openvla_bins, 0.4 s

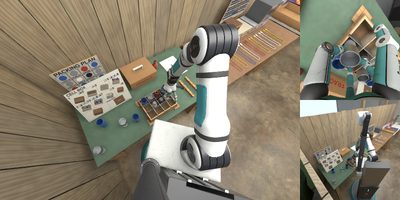R 151 -61 955, 0 43 90, -94 31 -15, 48, tips 0 -32 146, 89 -29 145, 19 27 146, -18 26 146, -89 -29 145. Base. Camera 965, 0 -43 -90

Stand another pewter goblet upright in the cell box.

128 132 135 128 128 128 54 128 128 128 128 128 128 128 128 128 128 128 128 128 128 128 128 128 128
